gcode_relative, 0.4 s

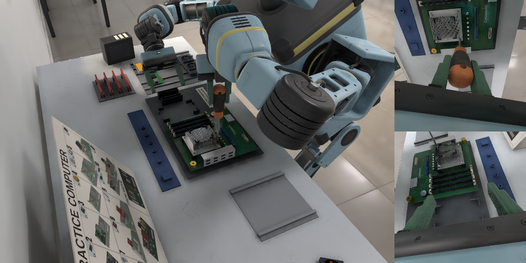R 397 -137 130, 0 82 -57, 100 1 0, 90. L 332 99 214, 0 1 -100, -95 30 1, 31. Base. Camera 659 735 732, -29 -69 -66, -92 40 -2

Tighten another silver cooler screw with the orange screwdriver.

T2 G91 G1 X-0.2 Y-0.9 Z-4.6 A0.0 B0.0 C0.0 S0.0
